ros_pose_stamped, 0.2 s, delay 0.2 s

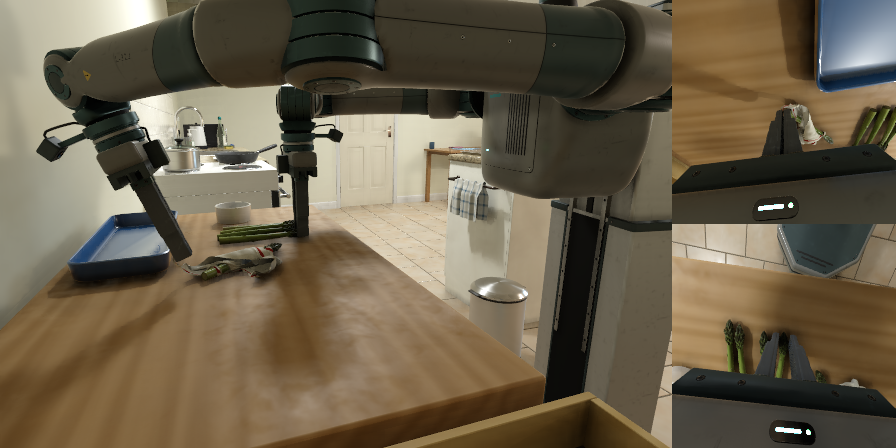R 528 -88 18, 0 0 -100, -18 98 0, 19. L 712 153 56, -34 -7 -94, 20 -98 0, 2. Base. Camera 539 742 235, -10 -96 -24, -99 11 -2
right_pose: {position: {x: 0.5284, y: -0.0882, z: 0.0182}, orientation: {x: -0.090, y: 0.996, z: 0.000, w: 0.001}}
right_gripper: {position: 0.0194}
left_pose: {position: {x: 0.7120, y: 0.1533, z: 0.0564}, orientation: {x: 0.979, y: 0.100, z: -0.175, w: 0.016}}
left_gripper: {position: 0.0017}
base: {forward: 0.0000, left: 0.0000, turn_left: 0.000}

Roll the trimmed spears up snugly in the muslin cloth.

right_gripper: {position: 0.0344}
left_pose: {position: {x: 0.7120, y: 0.1535, z: 0.0564}, orientation: {x: 0.979, y: 0.100, z: -0.175, w: 0.016}}
left_gripper: {position: 0.0020}
base: {forward: 0.0000, left: 0.0001, turn_left: 0.000}
